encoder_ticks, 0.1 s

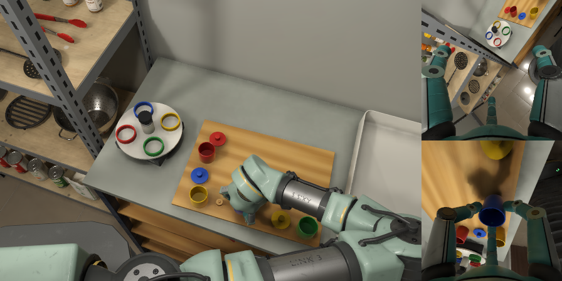R joints 79 87 -108 136 -141 74 87, 314 -385 904, 19 3 -98, -61 78 -10, 43, tips 0 -28 146, 27 15 146, -26 15 146. L joints 89 49 -37 140 -118 113 -89, 373 134 1263, 46 -50 -73, -80 -60 -8, 142, tips 0 82 147, 71 -41 147, -71 -41 147. Torso joints 433. Base. Camera -30 -308 1784, 52 0 -86, -5 -100 -3
2950,3037,817,3591,439,2888,3038,43,0,-28,146,27,15,146,-26,15,146,3056,2605,1627,3645,709,3339,1035,142,0,82,147,71,-41,147,-71,-41,147,433,0,0,2048

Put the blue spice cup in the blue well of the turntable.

3030,2996,855,3600,504,2982,2975,29,0,-21,144,18,11,144,-18,10,144,3054,2606,1626,3645,708,3338,1035,142,0,82,147,71,-41,147,-71,-41,147,434,0,0,2048
